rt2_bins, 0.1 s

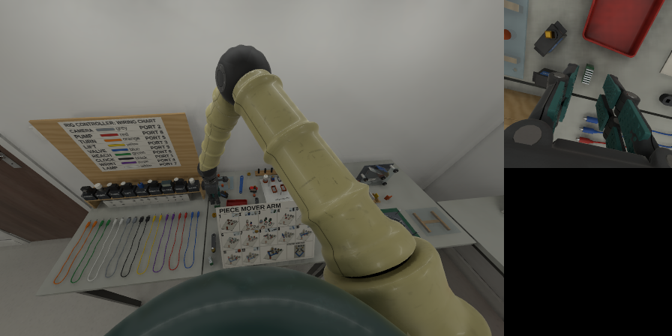R 681 144 88, -1 -1 -100, -100 0 1, 36. Base. Head -5 45. Camera 132 -7 854, 70 -6 -71, -9 -100 0

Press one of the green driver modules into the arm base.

0 128 128 128 128 128 128 173 128 128 128 128 128
